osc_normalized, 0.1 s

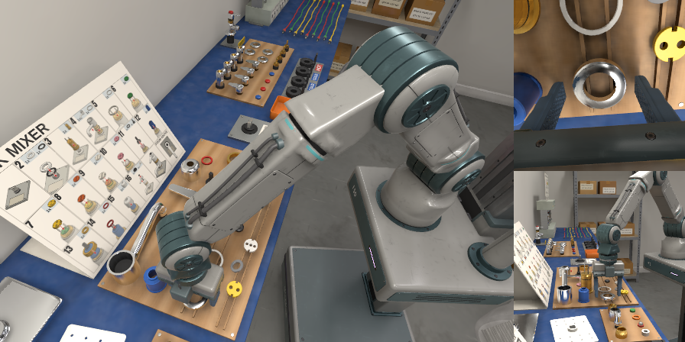R 575 230 26, 0 0 -100, -95 31 0, 74. Camera 499 431 641, -6 -66 -75, -100 -1 9

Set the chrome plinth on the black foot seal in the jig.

[0.001, 0.001, -0.011, 0.000, 0.000, 0.000, -0.35]
